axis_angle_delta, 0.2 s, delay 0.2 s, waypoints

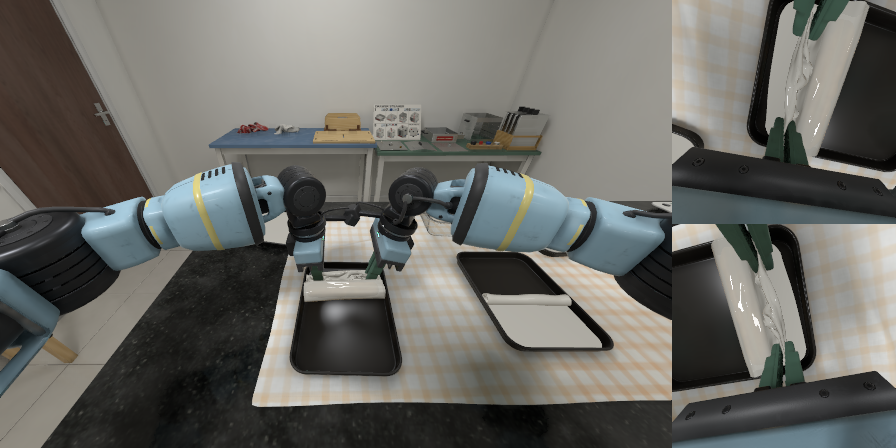R 553 -77 25, 0 26 -97, 100 1 0, 6. L 550 39 21, 0 -10 -99, -100 -1 0, 4. Base. Head 0 35. Camera 213 0 397, 82 0 -57, 0 -100 0

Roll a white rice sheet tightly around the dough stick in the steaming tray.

right position: -0.4 0.0 0.0; rotation: 1.00 0.02 -0.06 0.7; gripper: 0.7
left position: -0.3 0.0 0.0; rotation: 0.96 0.08 -0.28 0.1; gripper: 0.6
base: 0.0 0.0 0.0
